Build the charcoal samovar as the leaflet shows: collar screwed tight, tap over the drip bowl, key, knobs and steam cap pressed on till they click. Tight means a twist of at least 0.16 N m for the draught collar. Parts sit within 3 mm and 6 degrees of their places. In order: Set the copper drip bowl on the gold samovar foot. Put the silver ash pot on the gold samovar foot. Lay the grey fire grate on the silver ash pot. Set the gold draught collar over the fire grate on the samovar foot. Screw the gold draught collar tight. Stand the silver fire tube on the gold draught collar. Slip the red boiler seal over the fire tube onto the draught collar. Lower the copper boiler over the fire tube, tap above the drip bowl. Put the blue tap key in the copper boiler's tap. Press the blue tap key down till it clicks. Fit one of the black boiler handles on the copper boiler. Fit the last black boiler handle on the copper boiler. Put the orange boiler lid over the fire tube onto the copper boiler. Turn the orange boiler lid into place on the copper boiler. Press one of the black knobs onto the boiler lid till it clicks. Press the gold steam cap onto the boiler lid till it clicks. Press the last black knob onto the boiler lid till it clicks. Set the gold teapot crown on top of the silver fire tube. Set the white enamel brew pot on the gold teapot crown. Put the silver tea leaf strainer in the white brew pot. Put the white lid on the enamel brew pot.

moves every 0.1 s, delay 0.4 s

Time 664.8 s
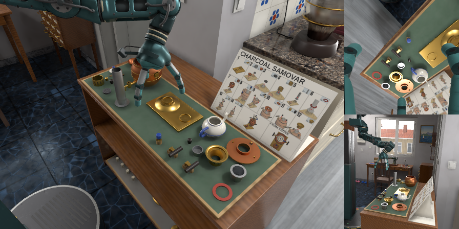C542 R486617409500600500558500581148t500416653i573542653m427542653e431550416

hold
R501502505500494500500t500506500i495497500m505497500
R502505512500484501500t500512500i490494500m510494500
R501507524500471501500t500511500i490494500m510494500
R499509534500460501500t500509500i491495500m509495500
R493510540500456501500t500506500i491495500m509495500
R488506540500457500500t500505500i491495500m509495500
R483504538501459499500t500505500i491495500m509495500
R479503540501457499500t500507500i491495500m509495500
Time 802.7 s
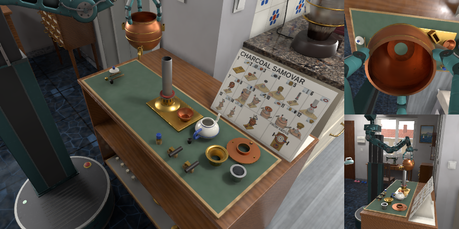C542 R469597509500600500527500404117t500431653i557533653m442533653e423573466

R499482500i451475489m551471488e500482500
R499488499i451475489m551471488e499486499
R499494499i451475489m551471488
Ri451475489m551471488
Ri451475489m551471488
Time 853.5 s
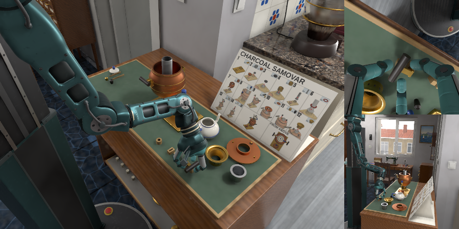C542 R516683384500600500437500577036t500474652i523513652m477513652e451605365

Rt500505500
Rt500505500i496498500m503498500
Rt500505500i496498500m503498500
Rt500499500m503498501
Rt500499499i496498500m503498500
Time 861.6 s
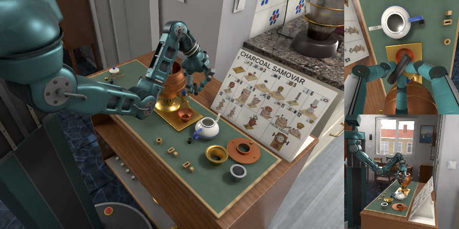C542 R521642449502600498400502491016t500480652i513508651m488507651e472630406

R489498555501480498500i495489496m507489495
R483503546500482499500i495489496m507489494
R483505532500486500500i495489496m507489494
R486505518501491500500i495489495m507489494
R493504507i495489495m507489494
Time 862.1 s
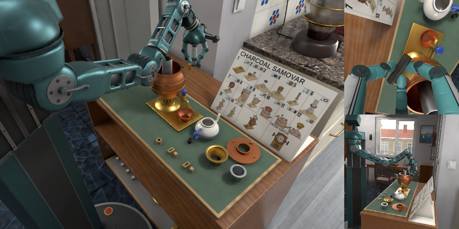C542 R521633481504600498412503452016t500480652i513508651m488507651e474608421

R498502502501499500500i495489495m507489494
Ri495489496m507489494
Ri495489496m507489494
R500501500i496489496m507489494
R500505499i495489496m507489495
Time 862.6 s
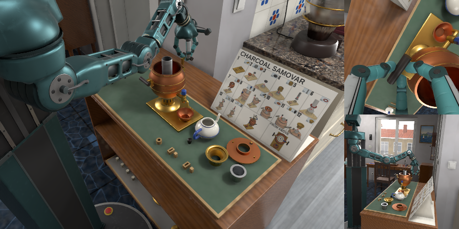C542 R515635493504600499422503437016t500480652i513508651m489507651e470600427

R500509499500499500500i495489496m507489495
R500510500i495489496m507489495
R500508500t499514493i495489496m507489494
R500505500i495489496m507489494
Ri495489496m507489494
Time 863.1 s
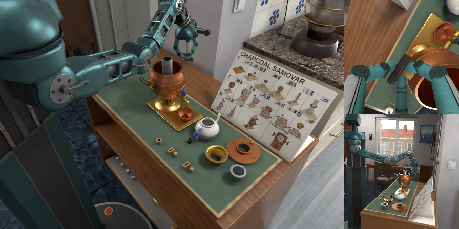C542 R515636493504600499423503437016t500480652i513508651m488507651e470601427

Ri495489495m507489494
Ri495489495m507489494
R500500500i495489495m507489494
R500505500i495489496m507489494
R500509500499500499500i496489496m507489494
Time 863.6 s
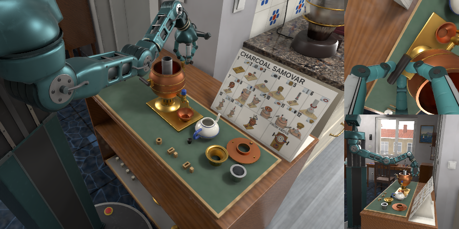C542 R515639493504600499423503436016t500480652i513508651m489507651e470602426

R500510500i496489496m507489495
R500507500i495489496m507489495
R500504500i495489496m507489495
Rt499514493i495489496m507489494
Ri495489496m507489494
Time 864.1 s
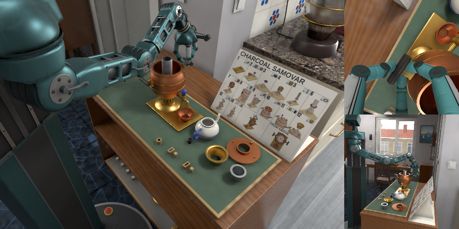C542 R515642493505600498423503436016t500480652i513508651m489507651e470603426

Rt499514493i495489496m507489494
Rt500511495i495493497m506493496
Rt500504499i499497499m502497499
Rt500499500i501500500m499500500
Rt500499500i501501500m499501500
Rt500499499i502501500m498501500
Rt500498499i502501500m498501500
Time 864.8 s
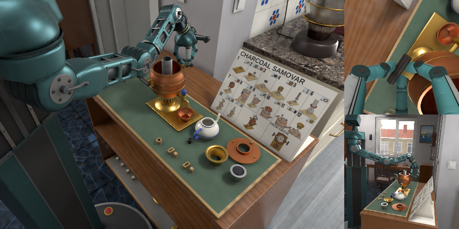C542 R515643493505600498423503436016t500480652i513508651m488507651e469604426

Rt500495499i507504500m493504500
Rt500488500i512507501m484509500
Rt500484501i516509501m480511501
Rt500485501i515509501m483510501
Rt500492501
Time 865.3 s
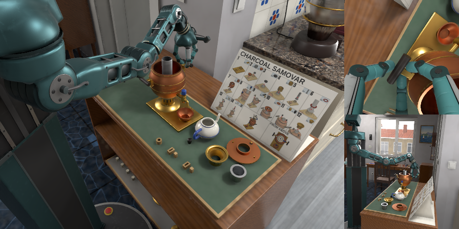C542 R515643493505600498423503436021t500477652i515509651m486508651e469604426

Rt500498500
R500498499m499501500
R500489499
R501480499
R504479494500502501500
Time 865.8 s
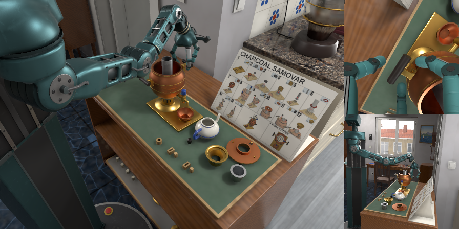C542 R515643493505600498423503436063t500459652i533519652m466520652e469604426

R509486485500506501500
R519497471501512501500
R527507458501516501500
R531516451501519501500
R531520450500521501500
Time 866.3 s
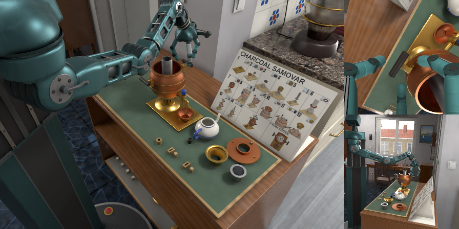C542 R515637492505600498422502437065t500459652i535520652m464521652e470601426

R531524450500522501500
R530525451500522500500
R530527451500522500500
R530527451500522500500
R530528452500523500500
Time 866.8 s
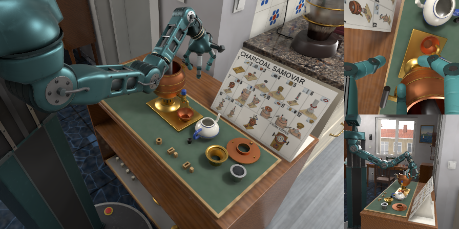C542 R529641471503600499407502463065t500459652i535520652m464521652e477614416

R530528453500523500500
R530529452500523500500
R530528453500523501500
R529529453500524501500
R529528454500523500500
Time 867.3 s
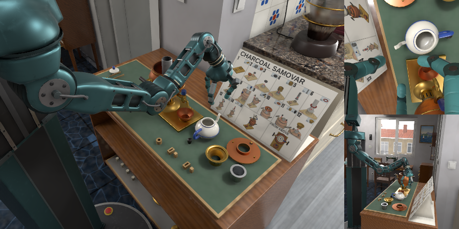C542 R545655444502600500400502504065t500459652i535520652m464521652e483624403

R526525458500521500500
R523521464500518500500
R517516474500513500500
R510510484500509499500
R504504493
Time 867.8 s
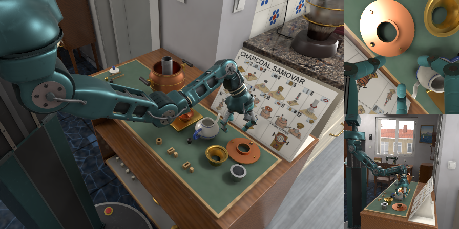C542 R561671419500600500411500546065t500459652i535520652m464521652e491625392

R501501498
hold
hold
R500509500500499500500
R500517501499498500500
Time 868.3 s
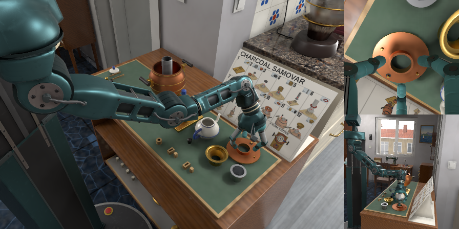C542 R569679406500600500424500565065t500459652i535520652m464521652e496621387

R500517500
R501512501500499500500
R500507500
hold
hold
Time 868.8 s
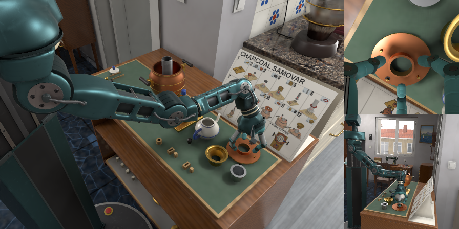C542 R569682406500600500423500564065t500459652i535520652m464521652e497621388

R500500500
hold
Rt500502500i498499500m502499500
Rt500505500i496498500m504498500
hold
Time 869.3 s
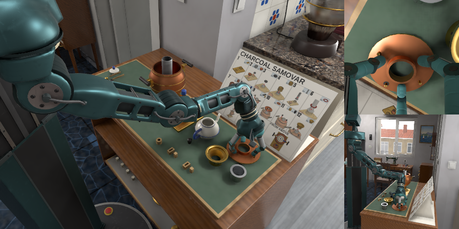C542 R569686407500600500422500563065t500459652i535520652m464521652e497620388

Rt500505500i496498500m504498500
Rt500504500i496498500m504498500
Rt500504500i496498500m504498500
Rt500504500i496498500m504498500
Rt500499500i499500500m499500500
Rt500506499i493496498m508496498
Rt500512496i485491494m516491494
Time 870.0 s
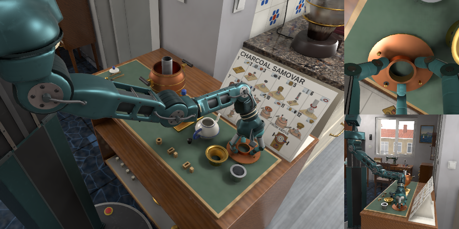C542 R569686407500600500422500563053t500466652i530517652m469518652e497620388

Rt500518494i479488491m522487491
hold
R500499500t500516494m520488491
R500492500
R500484500
R500482500
R500485500
R500491500
hold
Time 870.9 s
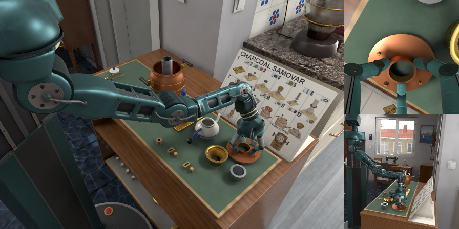C542 R569684407500600500422500563048t500468652i528516652m471517652e497620388

hold
R495489506500498500500
R489479514500495500500
R477469522500492500500
R466463526500491500500
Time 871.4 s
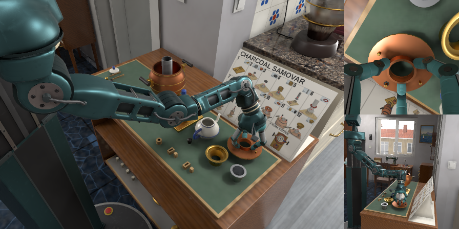C542 R569679407500600500422500563048t500468652i528516652m471517652e497621388

R460460529500491500500
R458461528500492501500
R461465525500493501500
R467470521500494501500
R476478516500495501500
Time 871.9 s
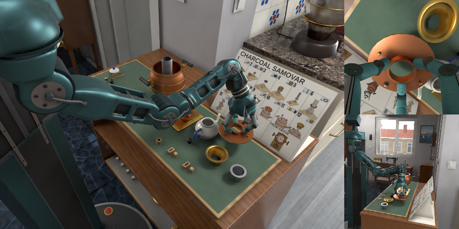C542 R558665417501600500415501553048t500468652i528516652m471517652e491626391

R485485510500497501500
R493492505
hold
hold
B500500499
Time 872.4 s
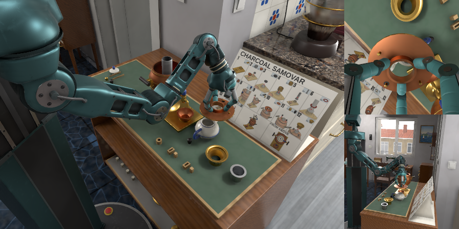C542 R541649428500600500410500543048t500468652i528516652m471517652e483628398

B500500492
B500500479
R500499498 B500500464
B500500451
B500500440
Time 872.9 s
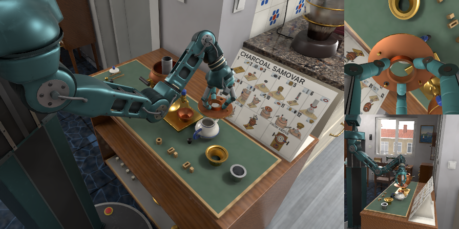C542 R540648429500600500410500543048t500468652i528516652m471517652e483627399

R500500499 B500500432
R500500499 B500500427
R500499499 B500500426
B499500425
B499501430
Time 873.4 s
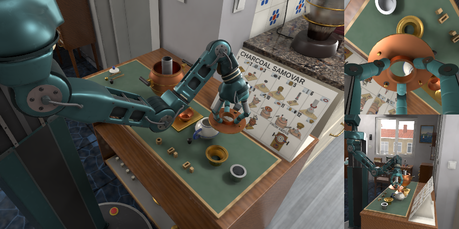C542 R549648406500600500418500558048t500468652i528516652m471517652e488627389

B499501440
B501501447
B502500460
R501500500 B502500476
B503500492
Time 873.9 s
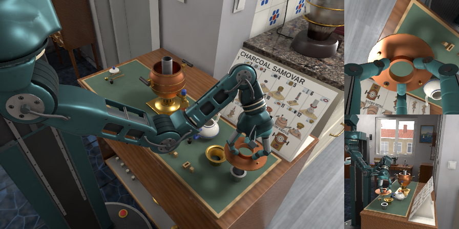C542 R556648370500600500436500577048t500468652i528516652m471517652e492627369

R499499503 B511500500
B522500502
B526500501
B519500500
R501500497
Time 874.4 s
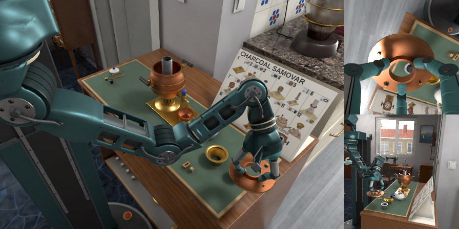C542 R557648355500600500444500583048t500468652i528516652m471517652e493627359

hold
hold
hold
hold
hold
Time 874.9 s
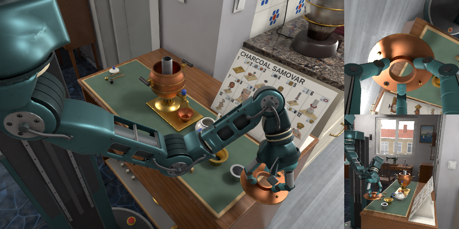C542 R564649347499600501444499583048t500468652i528516652m471517652e499627352

hold
hold
hold
hold
R503504509500504500500
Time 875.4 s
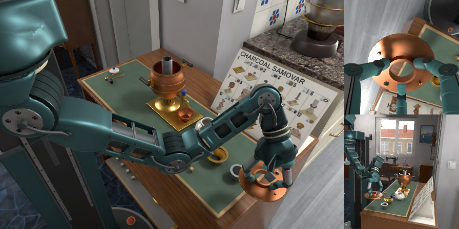C542 R563649348500600500444500583048t500468652i528516652m471517652e499627352

R506509522501509499500
R509514539501514498500
R510517549501518498500
R510518555503521497500
R509518556505524495500
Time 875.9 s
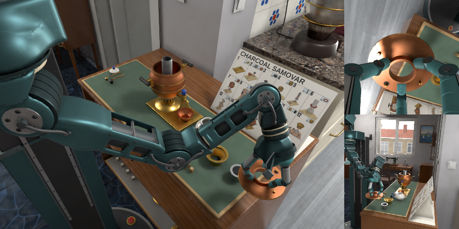C542 R563650351500600500447500585048t500468652i528516652m471517652e499626353

R507517556507527494500
R504515555509529493500
R500513555513532491500
R496511554515533491500
R493507553518535493500
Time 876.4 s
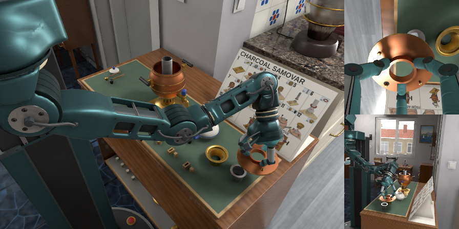C542 R569660379507600505482497598048t500468652i528516652m471517652e502616367

R491502553520537494500
R487498551520538498500
R484494550520538502500
R481488548519538506500
R477482546518538510500
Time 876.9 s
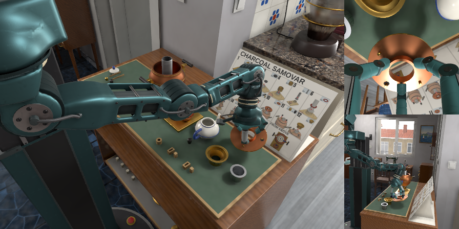C542 R568665409528594520539470587048t500468652i528516652m471516652e502605378

R474476543515536513500
R472472540512534515500
R470467535509531516500
R468463532507529517500
R466460529504526517500
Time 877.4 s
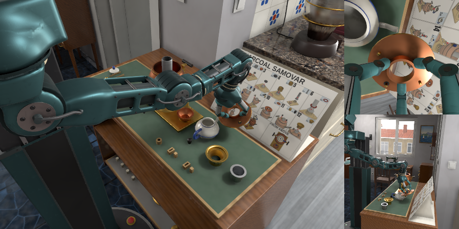C542 R558660435537590525586457527048t500468652i528516652m471516652e499602386

R464459526501523516500
R462459523498520515500
R460460523497518515500
R457462523497516513500
R454466523496514510500
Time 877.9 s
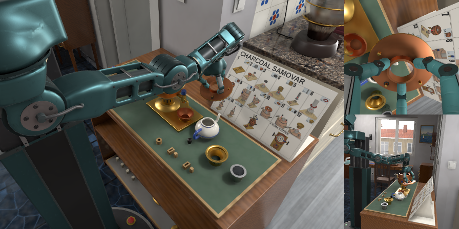C542 R540642453521596518595484473048t500468652i528516652m471517652e496594393

R450472523495512508500
R449478524495510506500
R452488523496508503500
R457495521496507501500
R469501515496505500500
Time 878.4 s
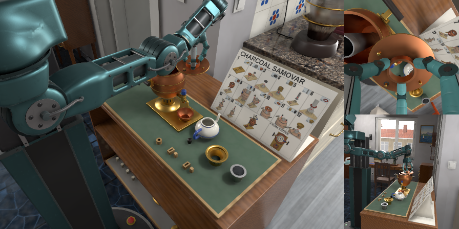C542 R517622465503600508584502445048t500468652i528516652m471517652e489585402

R481502509498503499500
R492501504
hold
hold
hold
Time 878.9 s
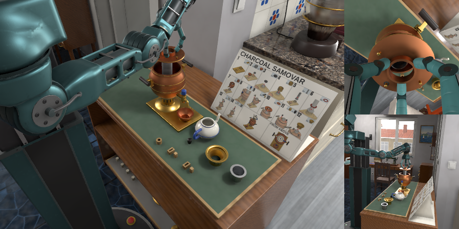C542 R495619476500600500576500435048t500468652i528516652m471517652e477585411

R501504499
R501508499
R501509499
R500507499499500500500
hold
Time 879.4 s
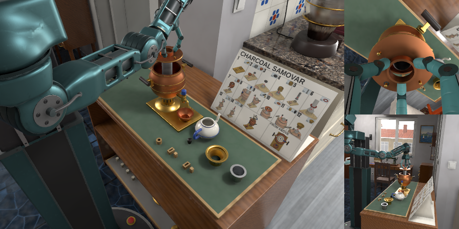C542 R494619476500600500575500434048t500468652i528516652m471517652e476586412

R499500500
hold
hold
R500508500
R500517500
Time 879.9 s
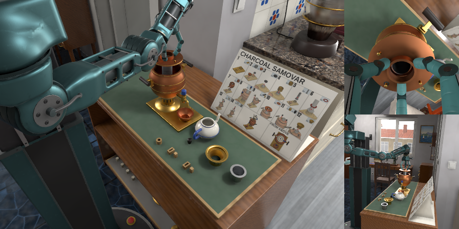C542 R494623476500600499575499434048t500468652i528516652m471517652e476588411

R499521500
R499520500
R499515500
R500510500
hold
R500501499
